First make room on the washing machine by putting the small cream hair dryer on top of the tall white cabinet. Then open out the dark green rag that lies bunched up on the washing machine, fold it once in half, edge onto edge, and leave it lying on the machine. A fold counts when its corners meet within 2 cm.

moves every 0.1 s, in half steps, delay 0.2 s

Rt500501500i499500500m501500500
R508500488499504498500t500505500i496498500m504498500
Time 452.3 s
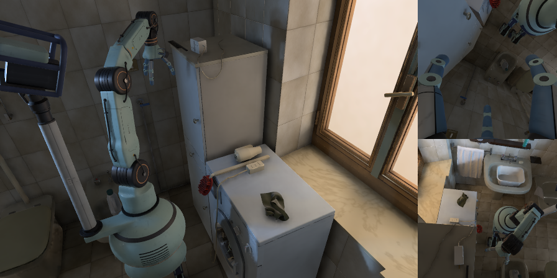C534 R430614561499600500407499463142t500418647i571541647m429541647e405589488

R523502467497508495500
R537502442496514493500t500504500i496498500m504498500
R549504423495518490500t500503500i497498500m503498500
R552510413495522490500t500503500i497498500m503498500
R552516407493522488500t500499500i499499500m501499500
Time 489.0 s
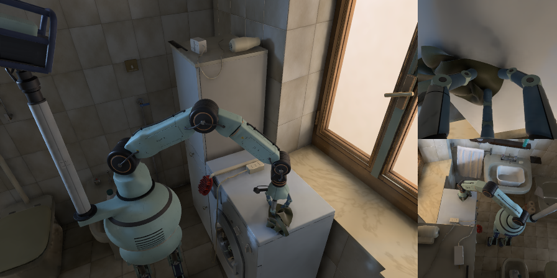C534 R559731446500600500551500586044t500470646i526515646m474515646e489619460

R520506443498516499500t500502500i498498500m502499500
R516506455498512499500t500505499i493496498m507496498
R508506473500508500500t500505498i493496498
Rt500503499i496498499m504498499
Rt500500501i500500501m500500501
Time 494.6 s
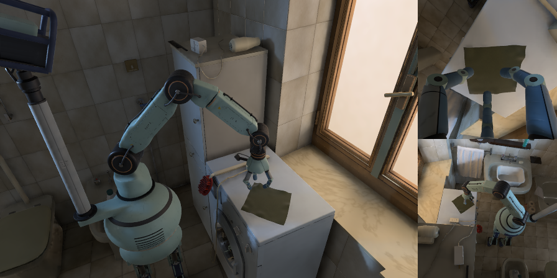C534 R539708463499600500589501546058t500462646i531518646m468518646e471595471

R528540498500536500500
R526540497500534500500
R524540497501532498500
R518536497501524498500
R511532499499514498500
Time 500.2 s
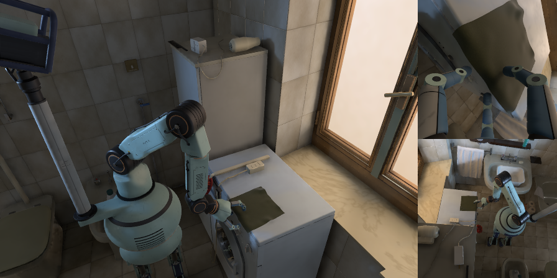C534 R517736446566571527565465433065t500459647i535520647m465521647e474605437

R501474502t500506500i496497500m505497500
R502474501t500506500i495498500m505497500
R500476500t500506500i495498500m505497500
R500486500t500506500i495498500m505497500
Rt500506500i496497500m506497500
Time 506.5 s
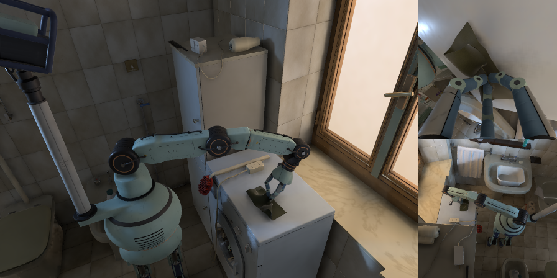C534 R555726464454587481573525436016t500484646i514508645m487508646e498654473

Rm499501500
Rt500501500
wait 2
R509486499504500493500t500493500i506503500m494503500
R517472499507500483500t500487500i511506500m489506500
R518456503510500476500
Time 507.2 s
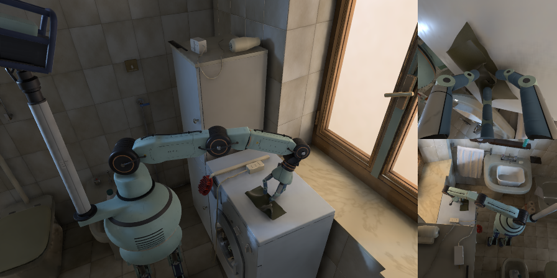C534 R555726464455587482573525436035t500474647i522513647m478513647e498652473

R513444512511500472500t500497500i503502500m497502500
R504436522511500472500t500490500i510506500m490506500
R493428531511500472500t500484500i514508500m486508500
R481426540510502474500m487508500
R469428545510502476500
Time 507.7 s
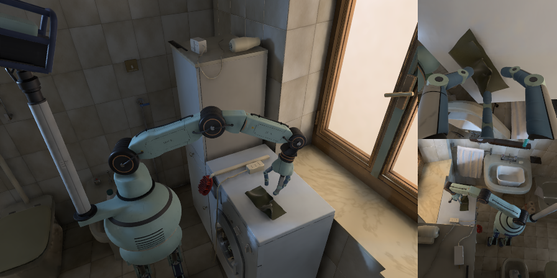C534 R558713468476597490577513438066t500458647i535521647m465520647e489621475

R463432547509500478500
R459438546510498482500
R461452538508498488500
R468468528505500491500
R483484514i501500500
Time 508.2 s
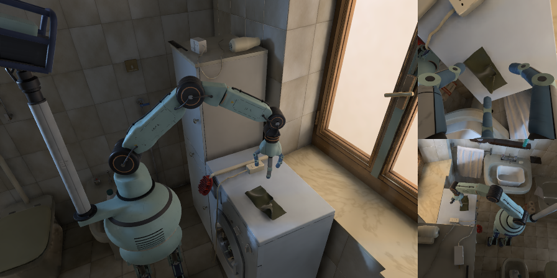C534 R550695480497600499579502438089t500447647i545526647m455526647e471596479

hold
R502500501
hold
Rt500506500i495497500m505497500
R498504499500494500500t500512500i490494500m510494500
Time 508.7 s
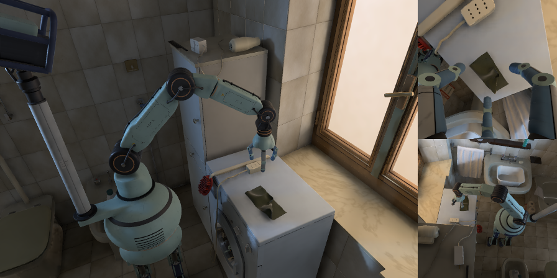C534 R547692483500600500579500438089t500447647i546526647m455526647e468593480

R499508498500486500500t500511500i490494500m510494500
R497512495500478500500t500512500i489494500m510494500
R496516493500472500500t500512500i489494500m510494500
R496520493500466500500t500503499i497498499m503498499
R496520493500464500500t500508498i490494497m510494497
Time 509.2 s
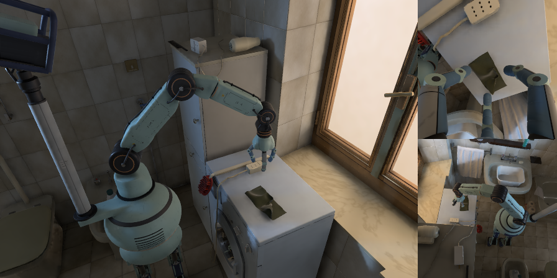C534 R546694482500600500586500448061t500462647i534519647m466520647e469594480

R497520491500464500500t500503499i497498499m502499499
R495520490500464500500t500509498i490495498m509495498
R494520492500464500500t500501501i500500502m500500502
R496520493500464500500t500503499i496498499m504497499
R496520493500466500500t500497501i503502501m498501501
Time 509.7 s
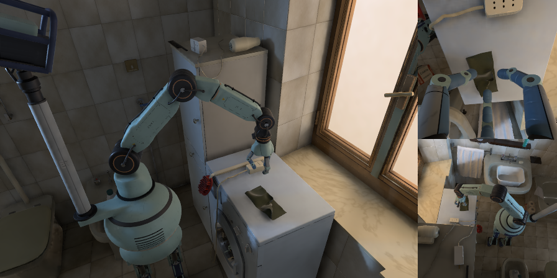C534 R545699480500600500598500480039t500472645i523513645m476514645e470594479

R495522490500466500500t500498501
R495522490500464500500
R496520493500464500500m499501501
R496520493500464500500
R494520492500464500500
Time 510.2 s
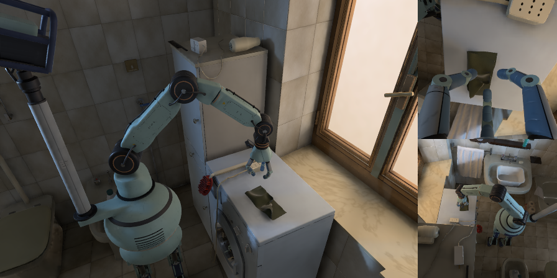C534 R544705478500600500599500514043t500470647i525515646m475515646e471596478

R494520492500464500500
R496520493500464500500
R496520493500464500500
R497520491500464500500
R495520490498464499500
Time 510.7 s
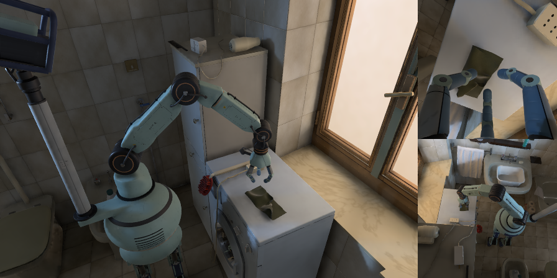C534 R543711475500600501589500546044t500470647i526515646m474515647e473597477

R494520492498466499500
R496522493500464500500
R498520493500464500500
R496520493500468500500
R497518495500472500500
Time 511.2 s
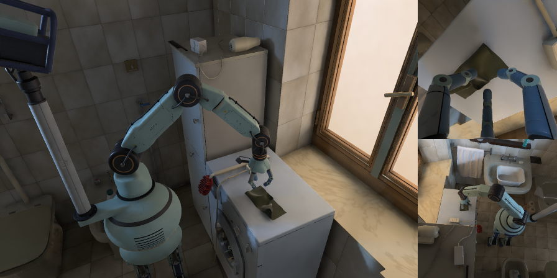C534 R541716473500600500568500574044t500470647i526515646m474515647e475599476

R497524497500482500500
R497532497500492500500
R499540498
R501540498
R502536492
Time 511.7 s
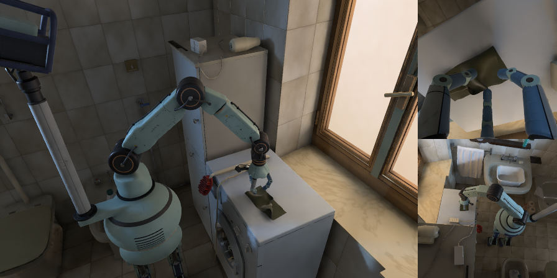C534 R541723472500600500553500585044t500470647i526515646m474515647e478603476

R505530483500502500500
R513518464500504500500
R520506448500506500500
R523504438500506500500
R524504436500506500500i500500501
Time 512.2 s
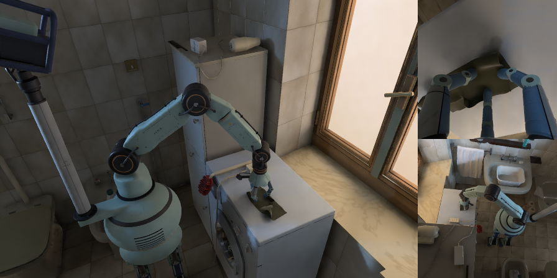C534 R543730466500600500555500584043t500470647i526515646m475515646e482608471

R523504438498506499500m498500501
R521504437498506499500i500500501
R524504436m498500501
R524506436500504500500
R524506436m498500500
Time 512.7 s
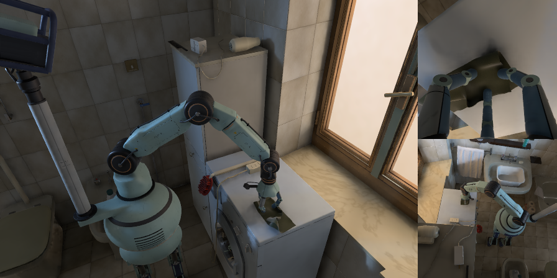C534 R549730450500600501559500581043t500470647i526515647m475515647e485612462

R523506438498504501500
R521506446
R515506459
R508506475m498500501
hold
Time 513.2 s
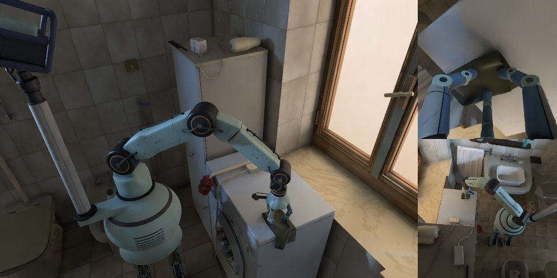C534 R555730434499600501561500579044t500470647i526515647m474515646e487619453

hold
hold
hold
Ri501500501
R500506500500502500500m499500501
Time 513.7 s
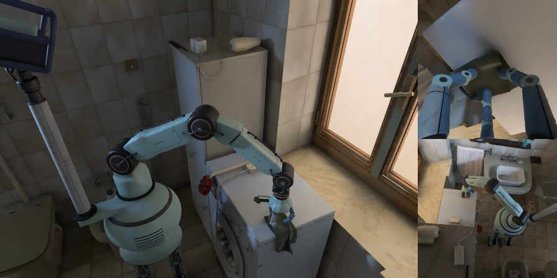C534 R556730432500600500561500579044t500470647i526515647m474515647e487619452

hold
Ri501500500
hold
hold
hold
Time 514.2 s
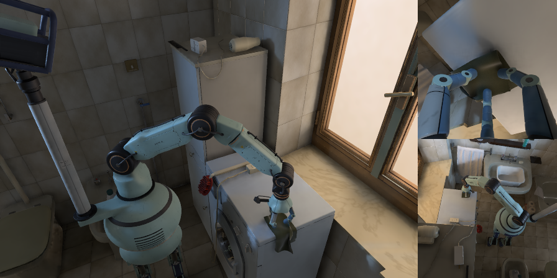C534 R556730432500600501562500578044t500470647i526515647m474515647e487619452

Rm498501500
hold
Ri500500501
hold
hold
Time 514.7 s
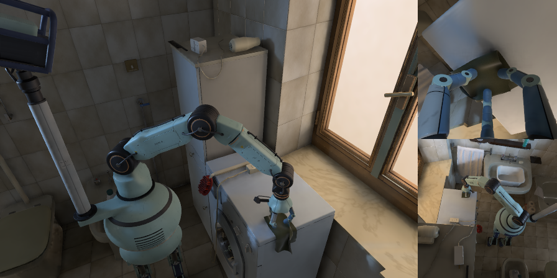C534 R556730432500600501562500578044t500470647i526515646m474515646e487619452

hold
hold
hold
hold
Rm499500501
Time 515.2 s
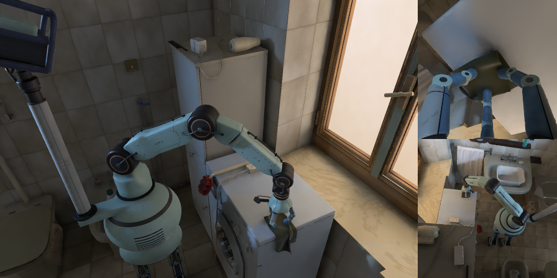C534 R556730432500600501562500578044t500470647i526515647m474515646e487619452

R498506506
R490506524
R483506543
R479506556
R476506564i503502501m501502501
R474506565
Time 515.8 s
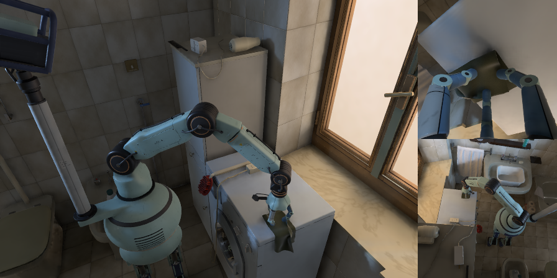C534 R553730438500600500562500578043t500470647i524514646m473514647e486615457

R474506565i504502501
R474506565i504502501m501502500
R474506565i504503501
R474506563m500503500
R475506561
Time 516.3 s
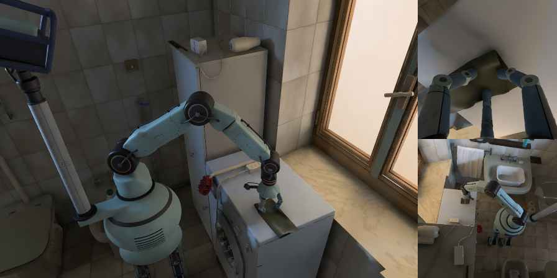C534 R547730455500600500562500578043t500470647i525514646m474514647e483609467

R480506552
R483506541i504502502
R491506522m500501501
hold
Ri504503502
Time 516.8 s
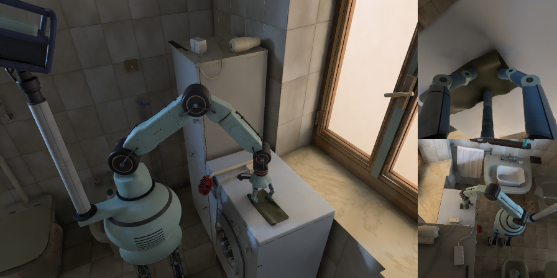C534 R542730468500600500562500578044t500470647i525515646m474516646e481607474

hold
R498500501t500492500i512507501m492505500
R498482501i513508501m491505500
R500460500i512507500m491505500
R498442493t500486500i513507499m486507500
R497432482t500484500m487507500
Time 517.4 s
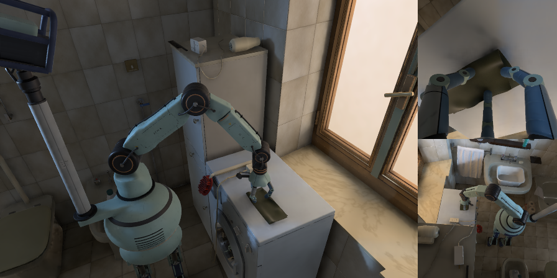C534 R542728468500600500562500578061t500463647i536521648m468520647e479604474

R494424465m491505500
R492420450i502501500
R490422443
R491430447
R493446460
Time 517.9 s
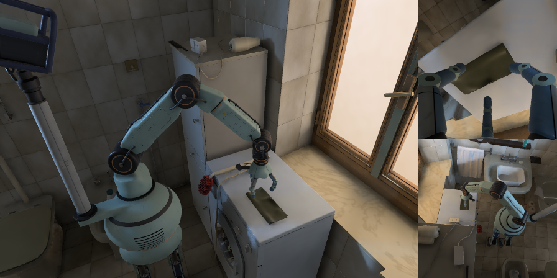C534 R540708460500600501562500578089t500447647i546526647m455527647e470594468

R495466475
R499484489
hold
R500500500
hold
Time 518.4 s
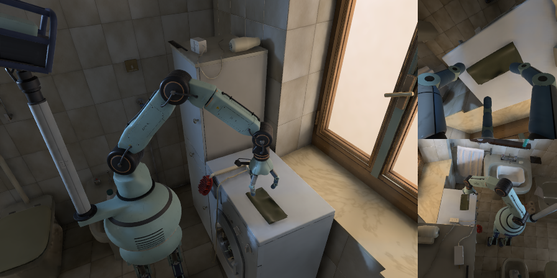C534 R539698452500600501562500578090t500447647i546526647m455527647e466590466

R502502499500502500500t500508500i493496500m506496500
R505506497500508500500t500512500i490494500m510494500
R507512496500516500500t500512500i490494500m510494500
R512518493500524500500t500512500i489494500m510494500
R516524490500530500500t500512500i489494500m511493500
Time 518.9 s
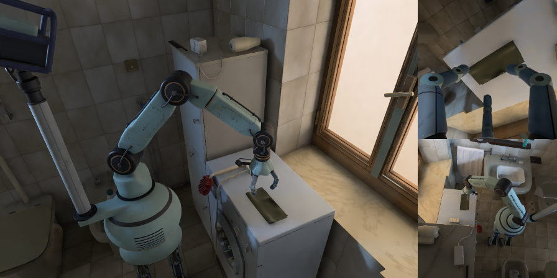C534 R540699451500600500567500574070t500458647i538521647m463522647e467591465

R516526488500534500500t500502499i497499499m503498499
R516526488500536500500t500507498i491495497m510494497
R516528488499536498500t500501499i498499499m502499499
R518528489499536498500t500508499i491495498m509495498
R518526489500538500500t500512497i486492495m514492495
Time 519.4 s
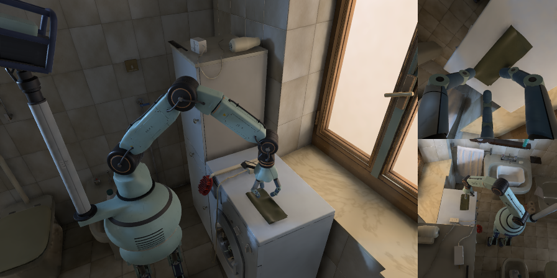C534 R544706448500600500587500550044t500469645i526515645m474515645e473597463

R516526488500536500500t500498501i502501501m499501501
R518526489501536498500t500495502i505503503
R518526489501536498500
R516528488500536500500t500499501
R516528490500536500500
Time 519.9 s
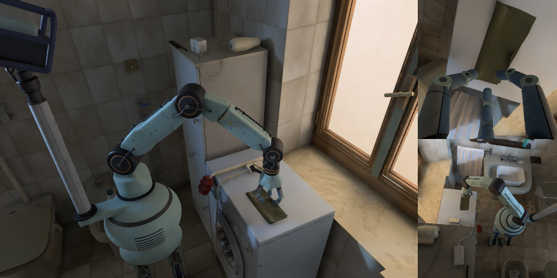C534 R549713445500600500598500517042t500470646i525515646m475515646e478603461

R513526491500534500500
R511524493499528498500
R508528494499518498500
R507534496500510500500
R505540497
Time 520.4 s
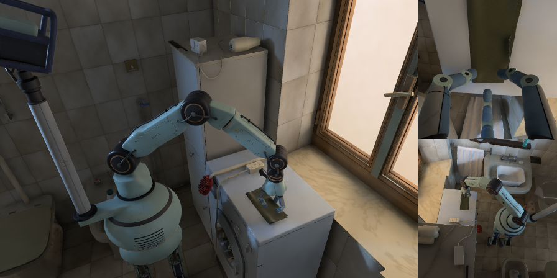C534 R552720443500600500599500490043t500470647i525515647m474515646e482609459

R502540501
R498538501501496498500
R495530503501492498500
R490516505500482500500
R486504510500472500500i501500500
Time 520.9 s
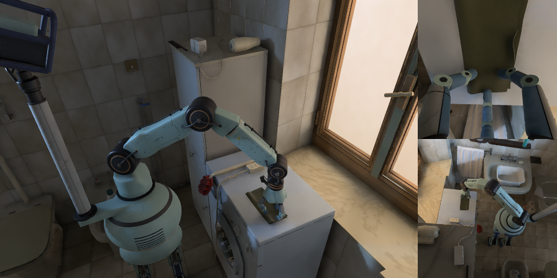C534 R552730443500600500600500491043t500470647i525515647m474515646e486615459

R481504513500466500500
R479502514499464502500t500499500
R479502514499464502500
R481504513500462500500i502500500
R481502513500462500500m500499501
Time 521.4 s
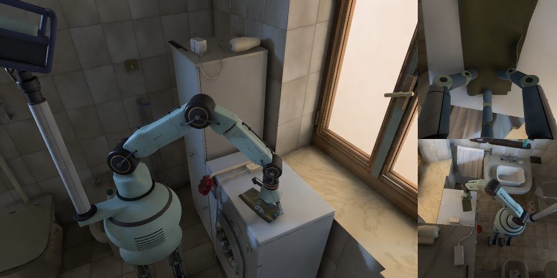C534 R548730446500600500598500520043t500470646i525515646m474515646e484611461

R479502514499462502500i502500501
R479504514499464502500i502500501
R481504515500464500500
R479504514499462502500
R479504514499462502500m500501500
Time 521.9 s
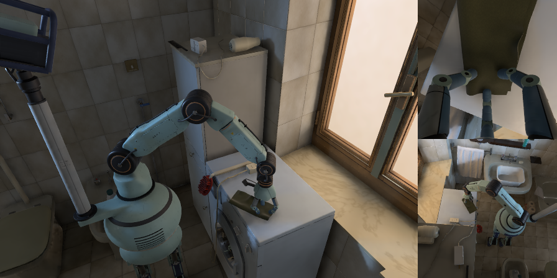C534 R543730450501600500585499552043t500470646i525515646m474514647e482608463

R481504513499464502500
R479504514499464502500
R476502518499462502500i503500501m500502500
R470502522500462500500
R465504525500464500500
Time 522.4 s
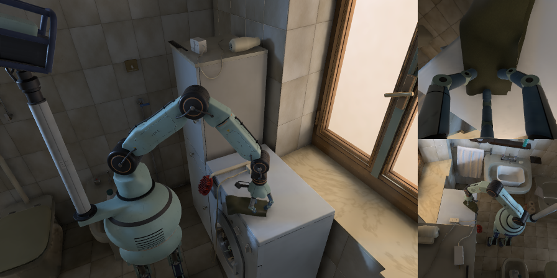C534 R537730454500600500562500578043t500470646i525515646m474515647e479604466

R461504526499464502500m500501501
R460504528499462502500
R462502528499462502500
R463504526499466502500
R466504523499470502500i503501501
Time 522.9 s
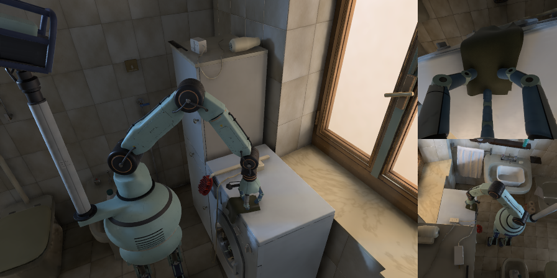C534 R528730461501600500532500595044t500470646i526514646m474515647e475599470

R473504519499476502500
R484504512499484502500i503502501m501500500
R492504506
hold
Rm500501500
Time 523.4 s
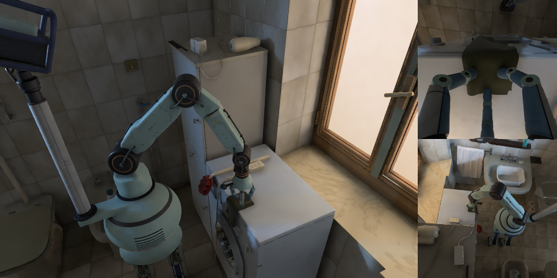C534 R522730465500600500514500599043t500470646i526514646m475515647e473597473

hold
R500504500500500500500m499501500
R511504505
R529504513
R550504522i501503502
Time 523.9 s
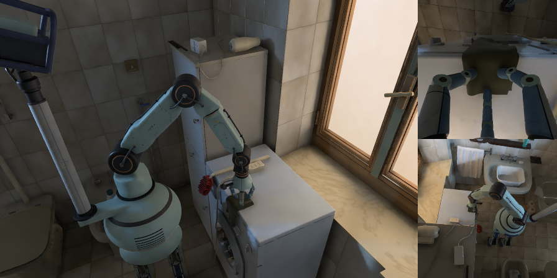C534 R523731465500600500514500599044t500470646i527514646m475515646e473597473

R561504525m498500501
R564504524
R563504526i500503501
R565504526i499503500
R565506526
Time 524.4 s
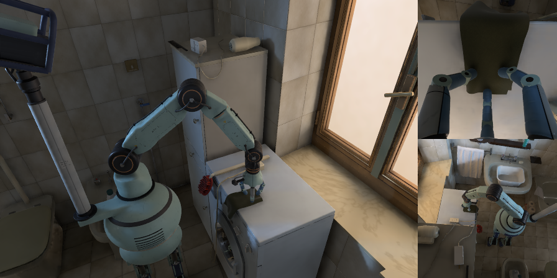C534 R537730471499600500514500599045t500470646i528515647m474515647e479604476

R565506526
R565504526i499501500m499501500
R558504524
R549504519
R532504512i499500501
